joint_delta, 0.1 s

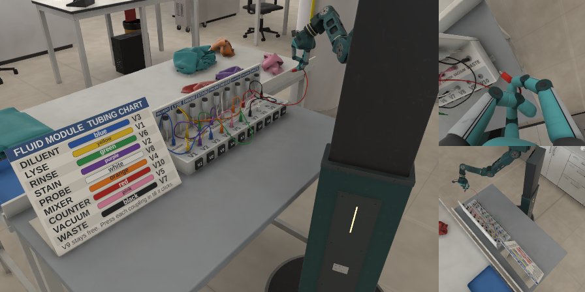R joints -28 39 70 44 -92 112, 511 328 1059, 1 12 -99, 23 -97 -11, 14, tips 0 29 106, 7 4 148, -7 4 149. Torso joints 835. Base. Camera -1025 65 1625, 78 32 -54, 38 -92 0

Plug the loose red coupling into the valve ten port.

R483486540489471438504t500500500i484491488m516491488 B500500500
